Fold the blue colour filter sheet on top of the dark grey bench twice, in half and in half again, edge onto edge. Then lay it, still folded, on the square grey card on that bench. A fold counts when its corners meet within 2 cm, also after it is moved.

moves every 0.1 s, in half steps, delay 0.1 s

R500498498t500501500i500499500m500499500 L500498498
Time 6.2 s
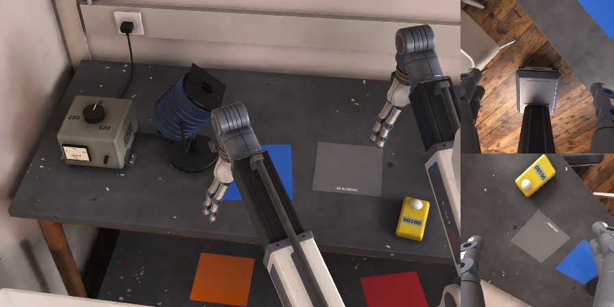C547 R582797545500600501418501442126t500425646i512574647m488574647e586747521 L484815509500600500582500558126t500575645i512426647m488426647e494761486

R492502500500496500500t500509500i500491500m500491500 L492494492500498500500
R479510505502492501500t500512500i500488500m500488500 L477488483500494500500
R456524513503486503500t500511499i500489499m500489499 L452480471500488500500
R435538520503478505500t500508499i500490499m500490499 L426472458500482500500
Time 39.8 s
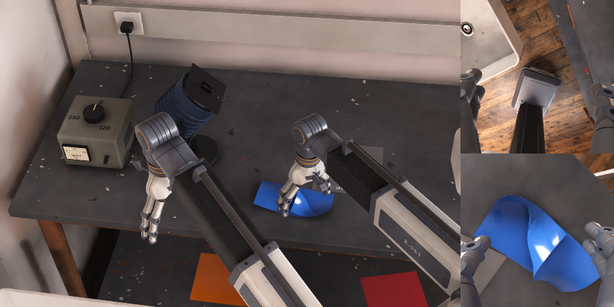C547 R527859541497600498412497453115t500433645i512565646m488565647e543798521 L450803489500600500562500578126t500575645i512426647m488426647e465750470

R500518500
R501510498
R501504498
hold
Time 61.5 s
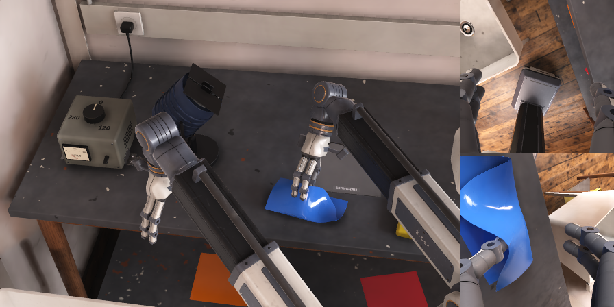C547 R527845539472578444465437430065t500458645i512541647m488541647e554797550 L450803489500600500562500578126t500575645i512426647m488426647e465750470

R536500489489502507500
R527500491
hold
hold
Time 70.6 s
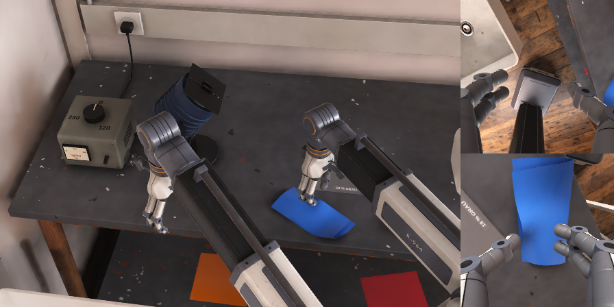C547 R534845538500600500436500423040t500471646i512528646m488528647e548786516 L450802489500600500563500578070t500545645i512457647m488457647e465750470

hold
hold
hold
hold
L502500500
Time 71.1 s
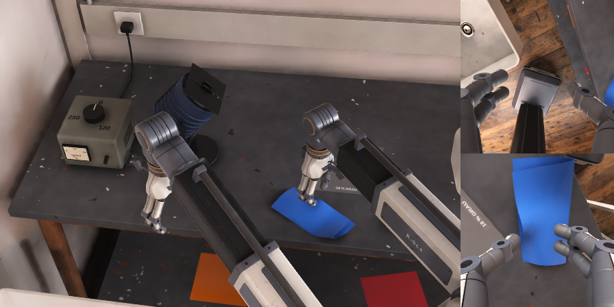C547 R534845538500600500436500423040t500471646i512528646m488528647e548786516 L450802489500600500563500578070t500545645i512457647m488457647e465750470

hold
hold
hold
R501508498t500505500i500496500m500495500
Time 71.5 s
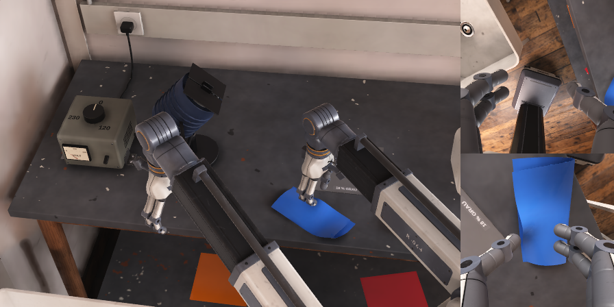C547 R534845538500600500436499423040t500471646i512528646m488528647e548786516 L450803489500600500563500578070t500545645i512457647m488457647e465750470

R501522498
R503534497t500505500i500496500m500495500
R503538497t500503499i500499500m500499500
R501540498500502500500t500509498i500494499m500494499
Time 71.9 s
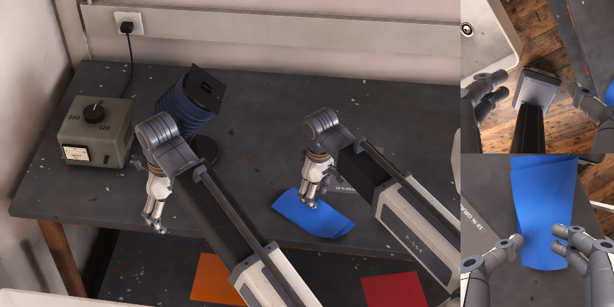C547 R534851538500600500436499423030t500476646i512524646m488523646e548792516 L450803489500600500563500578070t500545645i512457647m488457647e465750470

R501540498t500502500i500499500m500499500
R501534498t500506498i500495499m500495498
R501530498t500496501i500501501m500501501
R502524500i500501501m500502501
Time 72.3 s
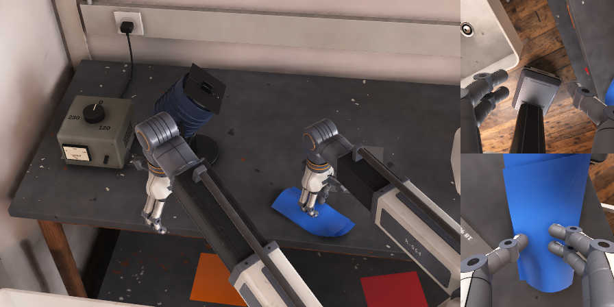C547 R534859537500600500435499424021t500482644i512521646m488520645e548798516 L450803489500600500563500578070t500545645i512457647m488457647e465750470

R502518500
R501510498
R500506498
R500504498
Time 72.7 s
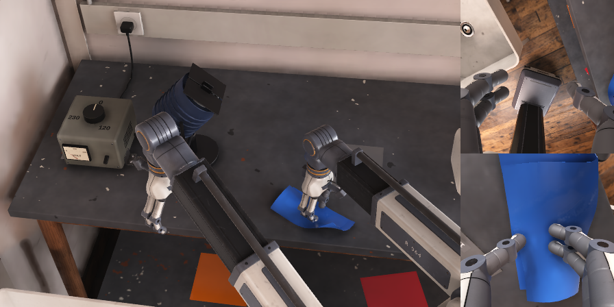C547 R534862538500600500435499424027t500477645i512522646m488521647e548800516 L450803489500600500563500578070t500545645i512457647m488457647e465750470

hold
hold
hold
hold
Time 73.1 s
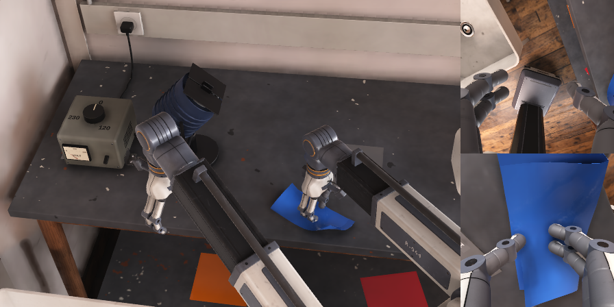C547 R534862538500600500435500424027t500477645i512522646m488521647e548800516 L450803489500600500563500578070t500545645i512457647m488457647e465750470

Rm500502500
hold
R498504499500498500500
R491504498500494500500
